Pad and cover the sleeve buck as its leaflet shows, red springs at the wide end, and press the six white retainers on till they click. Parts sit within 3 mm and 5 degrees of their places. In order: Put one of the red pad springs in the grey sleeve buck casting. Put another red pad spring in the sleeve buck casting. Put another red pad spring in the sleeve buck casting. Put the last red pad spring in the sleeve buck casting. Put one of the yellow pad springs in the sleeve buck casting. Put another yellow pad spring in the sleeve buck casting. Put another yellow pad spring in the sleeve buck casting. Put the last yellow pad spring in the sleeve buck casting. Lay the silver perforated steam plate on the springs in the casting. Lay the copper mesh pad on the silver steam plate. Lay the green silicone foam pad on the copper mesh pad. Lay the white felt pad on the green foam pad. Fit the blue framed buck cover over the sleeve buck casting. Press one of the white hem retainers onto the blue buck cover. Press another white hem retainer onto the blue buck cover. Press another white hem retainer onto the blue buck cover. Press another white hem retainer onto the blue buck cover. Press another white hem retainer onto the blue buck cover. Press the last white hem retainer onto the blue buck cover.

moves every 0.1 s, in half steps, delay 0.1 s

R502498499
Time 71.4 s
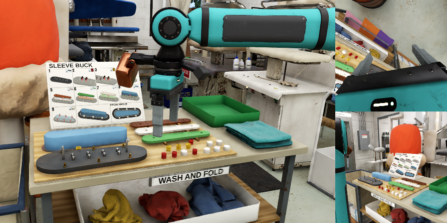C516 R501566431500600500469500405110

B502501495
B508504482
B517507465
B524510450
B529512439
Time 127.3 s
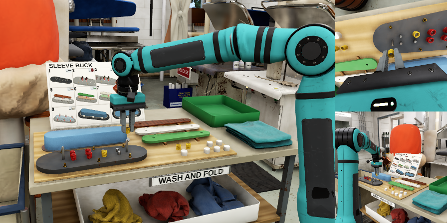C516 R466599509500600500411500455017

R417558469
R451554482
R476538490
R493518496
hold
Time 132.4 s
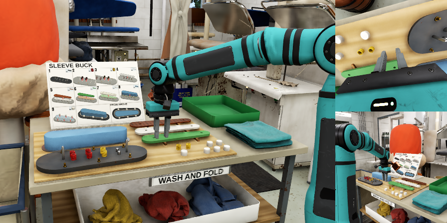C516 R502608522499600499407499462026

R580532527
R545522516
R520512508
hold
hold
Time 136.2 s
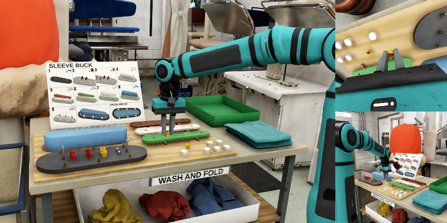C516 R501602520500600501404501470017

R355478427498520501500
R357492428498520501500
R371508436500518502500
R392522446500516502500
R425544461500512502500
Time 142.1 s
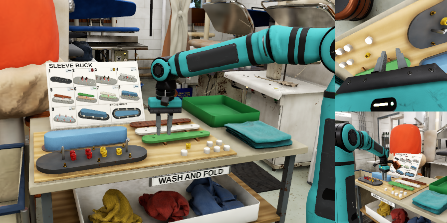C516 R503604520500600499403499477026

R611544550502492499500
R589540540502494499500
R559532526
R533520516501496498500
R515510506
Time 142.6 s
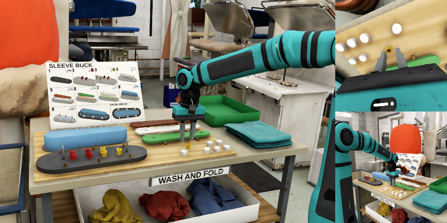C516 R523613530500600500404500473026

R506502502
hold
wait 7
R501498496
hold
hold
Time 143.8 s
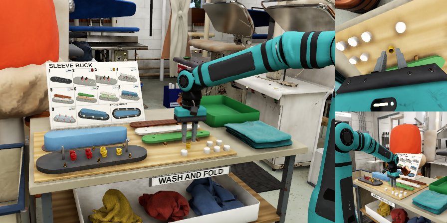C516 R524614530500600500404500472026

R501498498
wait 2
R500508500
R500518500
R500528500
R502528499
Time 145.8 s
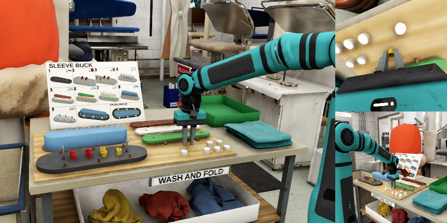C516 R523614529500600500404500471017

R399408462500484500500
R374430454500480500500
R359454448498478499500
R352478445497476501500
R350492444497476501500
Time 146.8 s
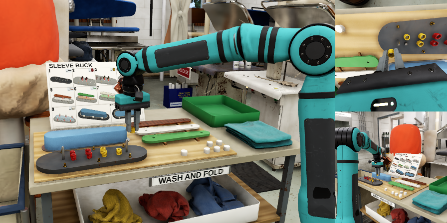C516 R471599511501600500417501445017

R460558484499494502500
R485554494
R496538499
R500518500
hold
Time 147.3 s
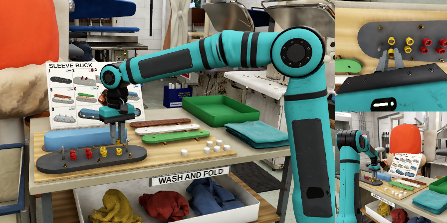C516 R461609507500600500419500441017

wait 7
R503496500
hold
hold
R503498500
R503500500
R503504500
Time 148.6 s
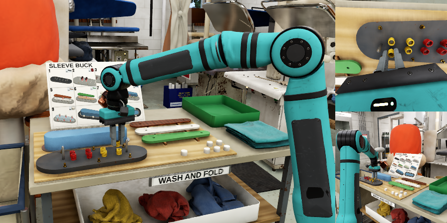C516 R461610507500600500419500441017

R501506498
R501510498
R501512498
R503516500
R503516500
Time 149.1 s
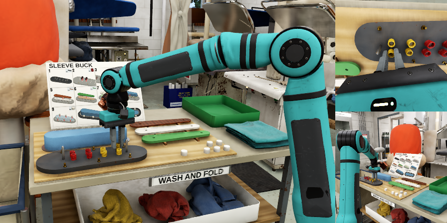C516 R461612507500600500419500441017

hold
R503504500
hold
hold
hold
R500498500502500501514
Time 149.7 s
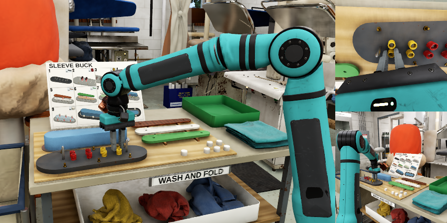C516 R461615507500600500419500441017

R500498500502500501509
hold
R503496500
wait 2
R503492500
R503484500
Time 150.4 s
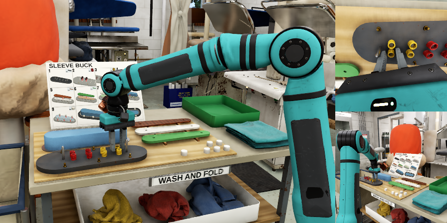C516 R461614507500600500419500441026

R502466501
R499444502500498500500
R489436515500490500500
R474448533500476500500
R451470561500458500540
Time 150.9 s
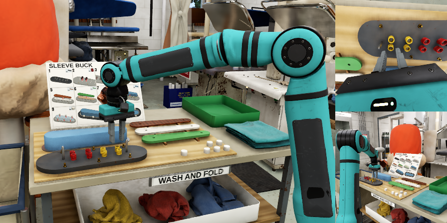C516 R460605508500600501421500438026

R431486588498440499540
R413494608500426500536
R404498618500418500500
R400498624501414502500
R400498625500414500500
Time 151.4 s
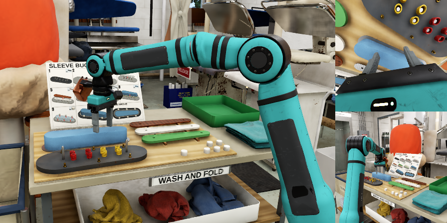C516 R443603529500600500460500408067

R400500625501414502500
R403506623500416502500
R414520609500424502500
R430538589500438500500
R451546563500456500500
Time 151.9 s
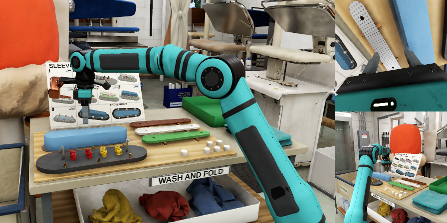C516 R422605554500600500521500402067

R472540534500476500500
R489524515502490501500
hold
hold
R500500500
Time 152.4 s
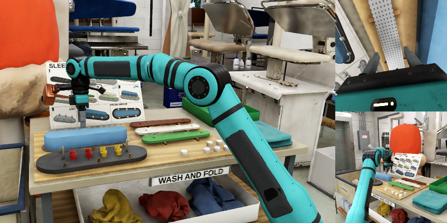C516 R417612561500600500536500407067

hold
hold
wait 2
R503510497499498502500
R504526495
R503536497
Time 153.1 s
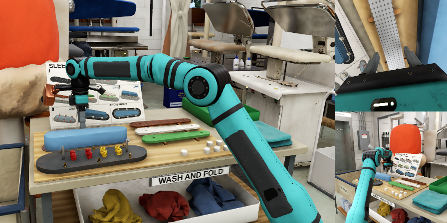C516 R417613561500600500536500407067

R503538497
R501524498
R503512499
hold
R502498501500500500481
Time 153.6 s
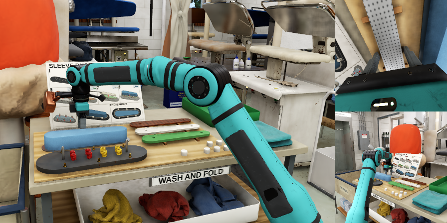C516 R417619560500600500536500407067

hold
hold
hold
R503496499
R503490499
R503480499
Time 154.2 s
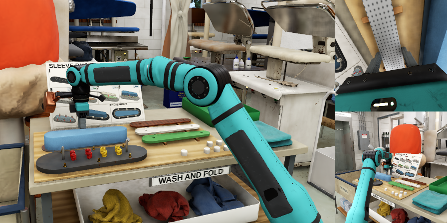C516 R417620560500600500536500407057

R502458494
R504438489
R512422468
R522416449
R534424419
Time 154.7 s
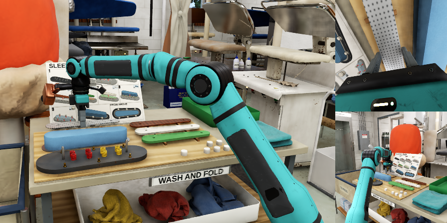C516 R418609558500600500536500407057

R542440398
R547464385
R547482379
R548492377
R549496375
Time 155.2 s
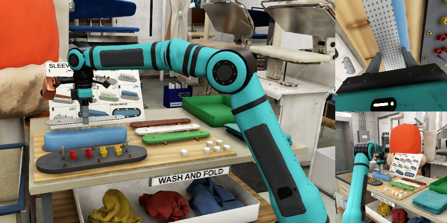C516 R427600535500600500536501407056

R549498375
R549502375
R547504381
R546506387
R539506406
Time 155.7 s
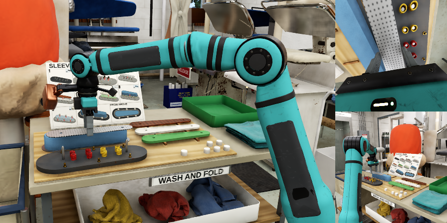C516 R436601508500600501536501407056

R530504428
R519502458
R511500478
hold
hold
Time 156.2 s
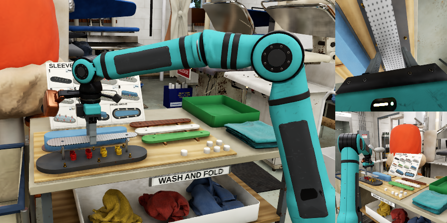C516 R441602496500600500536500407056

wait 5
R502500501
R502504501
R502510501
R503516499
R503520499
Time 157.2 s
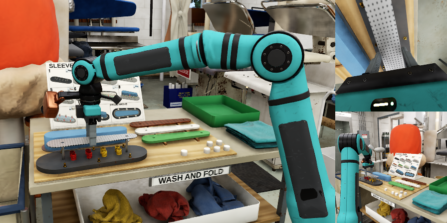C516 R441604496500600500536500407056

R503522499
R502522501
R502524501
R504524501
R504522501
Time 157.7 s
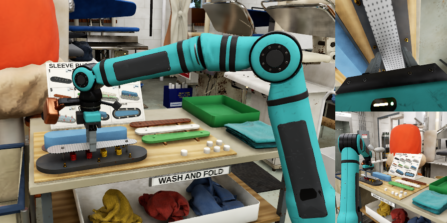C516 R441609496500600500536500407056

R502512501
hold
R503498499
hold
hold
hold
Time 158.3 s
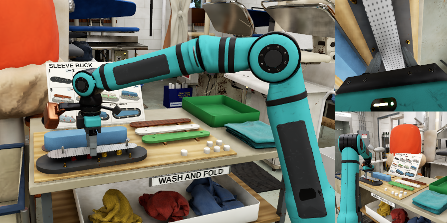C516 R441612496500600500536500407056

hold
R502498501500500500515
R502498501500500500508
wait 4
R502492501
R502482501
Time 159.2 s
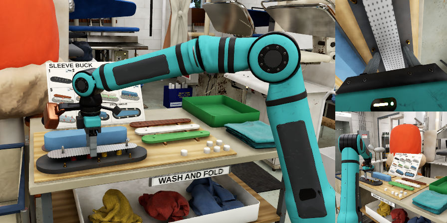C516 R441612496500600500536500407064

R506466502
R508448507
R517446522
R532462545
R549480573
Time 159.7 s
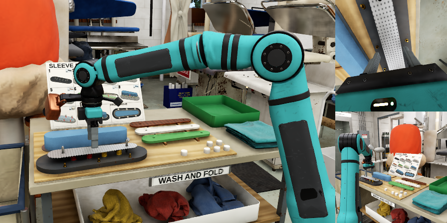C516 R443604498500600500537500407064

R568492600
R581494617
R588496627
R589498629
R589500631
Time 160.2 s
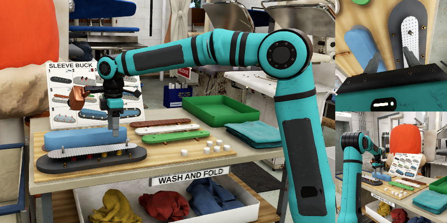C516 R458603521499600499536500407064

R588502633
R588506632
R589510631
R589512631
R589514632
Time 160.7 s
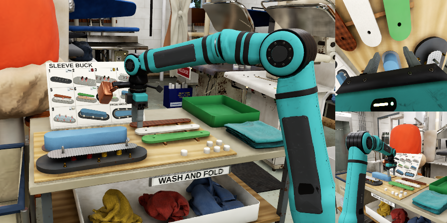C516 R476605549499600499536500407064

R589514632
R589516632
R589516630
R586516629
R585514625
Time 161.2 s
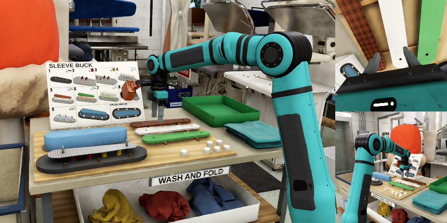C516 R495608577499600499536500407064

R575514612
R562512590
R543510561
R523504535
hold
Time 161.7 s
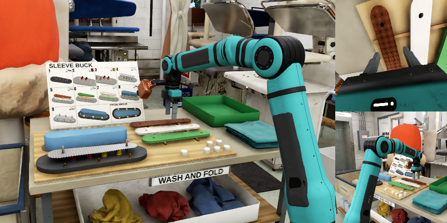C516 R509611598499600499536500407064

hold
R501498498
R501498498500502500500
hold
hold
hold
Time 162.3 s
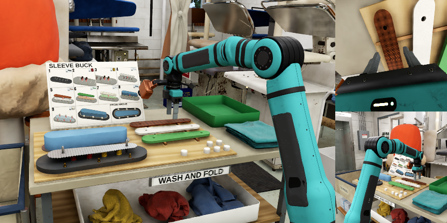C516 R510612599500600500536500407064

hold
hold
hold
R500496496
R498496495
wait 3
R495496496
R486496492
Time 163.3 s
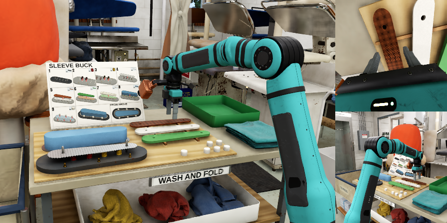C516 R509612599500600500536500407064

R465494485
R446496478501498498500
R435506473
R439516474
R456522481
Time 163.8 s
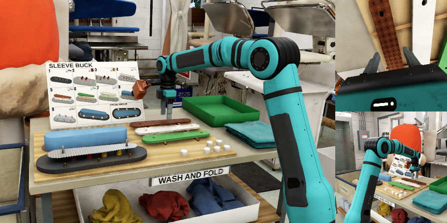C516 R501612596500600500536500407064

R477522489
R490518494
R497514497
R499512497
R501512498
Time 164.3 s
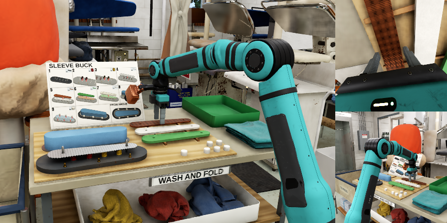C516 R495617594501600500536500407064

hold
hold
hold
R501496498502500501484
hold
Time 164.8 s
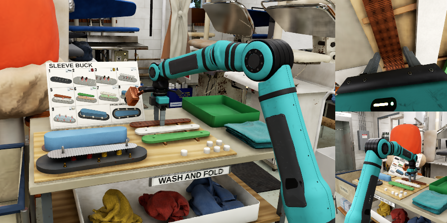C516 R495618594500600500536500407064

hold
hold
R500494496
R500488496
R498470493
R496448488
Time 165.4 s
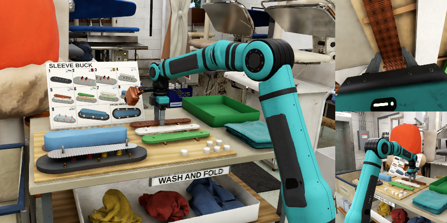C516 R495618594500600500536500407057

R487428473
R474416451
R460420426
R451432407
R444454396
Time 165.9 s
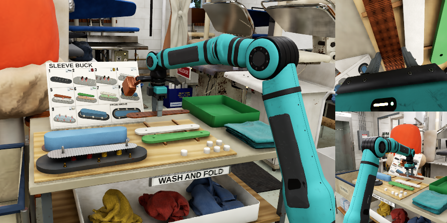C516 R492604587500600501536501407057

R440474390
R439488387
R439496387
R440496387
R440498387
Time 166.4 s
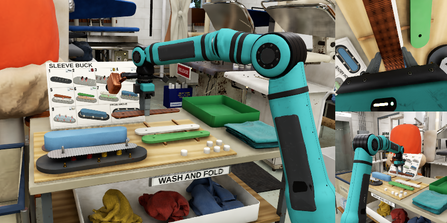C516 R479599564501600501536501407057

R440496387
R441496388
R441498388497498501500
R441498388
R440496387
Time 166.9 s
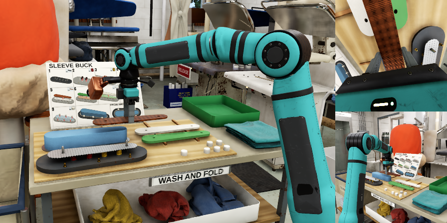C516 R466599540501600501537501407057

R439496389
R439498389
R441502390
R443504390
R444506393
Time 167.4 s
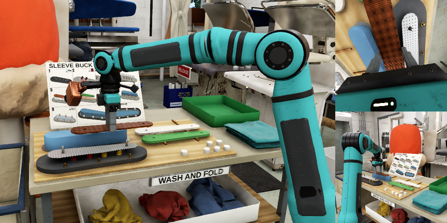C516 R452599516500600500537500407057

R452506407
R461506426
R475504451
R485502472
hold
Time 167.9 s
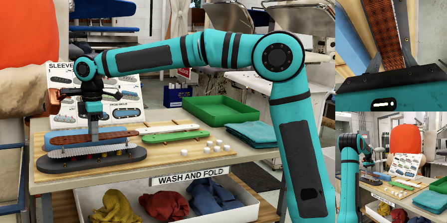C516 R442601497500600500537500407057

R500498496
hold
hold
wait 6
R505498504
hold
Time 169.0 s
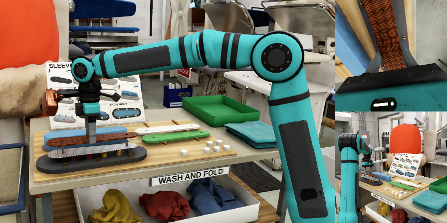C516 R441601495500600500537500407057

hold
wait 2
R502500501
R504504501502502501500
R504510501
R502514501
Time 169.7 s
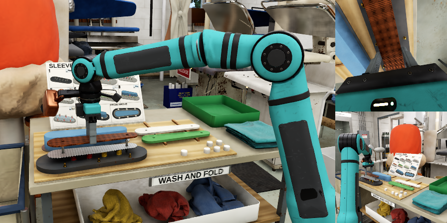C516 R441602496500600500537500407057

R502518501
R502520501
R503520499
R504520500
R504522501
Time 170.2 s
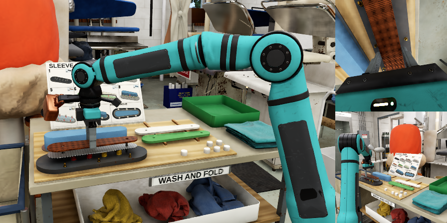C516 R441606496500600501536501407057

R504518501
R504512501
hold
hold
hold
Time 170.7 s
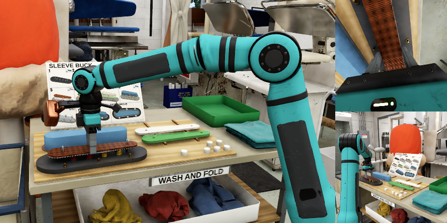C516 R441610496500600500536500407057

hold
R502496501500500500500
hold
hold
hold
R504498501500500500514
R504498501500500500508
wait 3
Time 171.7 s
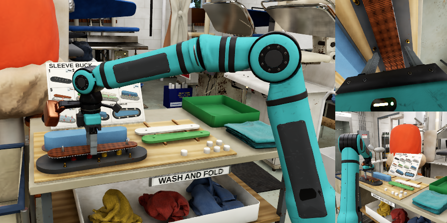C516 R441611496500600500536500407071

hold
hold
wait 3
R504492500
R504484500
R507470503
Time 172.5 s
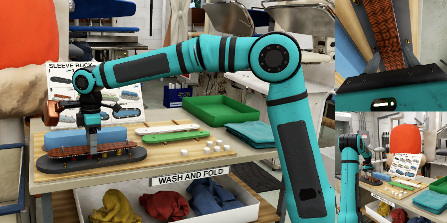C516 R441610496500600500536500407065

R513450510
R530442522
R557452542
R585470563
R607486583
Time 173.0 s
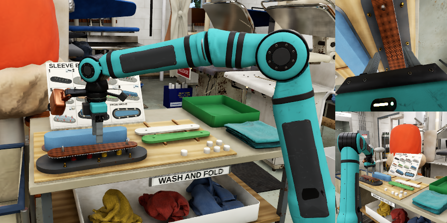C516 R447601501500600500536500407065

R621494592
R628496597
R630496597
R629498599
R629504599
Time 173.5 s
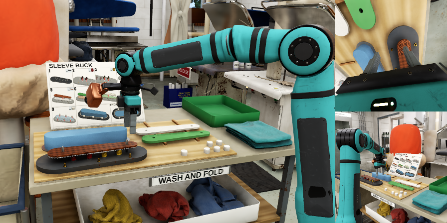C516 R476600523499600500536500407065

R629512599
R629522599
R626532595
R616538589501498498500
R596538573
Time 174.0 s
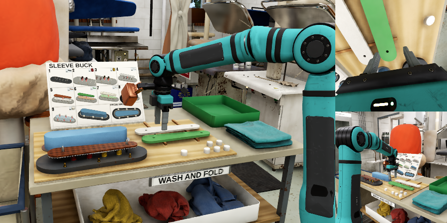C516 R500605542499600500536500407065

R572532553
R544522530
R522512515
hold
hold
